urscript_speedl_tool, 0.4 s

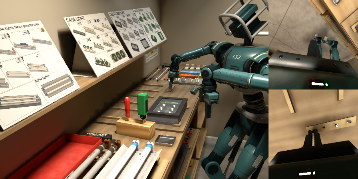R 252 627 2151, -19 98 6, 32 0 95, 8. L 333 534 1328, 1 100 0, -19 1 98, 0. Base. Camera 675, -1 29 96, 100 2 0

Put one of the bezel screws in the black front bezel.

speedl(in_tool([0.012, -0.171, -0.075, 0.00, -0.04, 0.02]), a=5) # right
rq_move(255) # right
speedl(in_tool([0.000, 0.000, 0.000, 0.00, 0.00, 0.00]), a=5) # left
rq_move(255) # left
set_base([0.000, 0.000, 0.000])
